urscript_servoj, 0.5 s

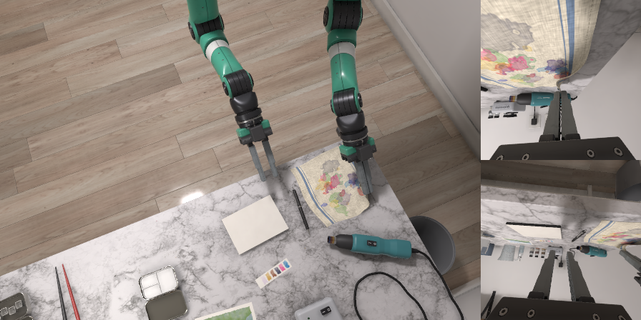R joints 0 -4 113 -1 -49 0, 454 -201 84, 86 -1 -50, 0 100 -1, 22. L joints -23 31 58 -30 -42 38, 582 35 43, 80 1 -60, -2 100 0, 1. Torso joints 299. Base. Camera 691 -378 989, -31 13 -94, 38 92 0
servoj([-0.0016, -0.0746, 1.9802, -0.0115, -0.8610, 0.0023]) # right
rq_move(184) # right
servoj([-0.4094, 0.5495, 1.0106, -0.5149, -0.7410, 0.6616]) # left
rq_move(251) # left
set_torso([0.299])
set_base([0.000, 0.000, 0.0000])

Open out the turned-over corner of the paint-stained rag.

servoj([-0.0019, -0.0747, 1.9805, -0.0124, -0.8615, 0.0030]) # right
servoj([-0.3165, 0.6522, 0.7100, -0.5627, -0.5154, 0.7069]) # left
rq_move(184) # left
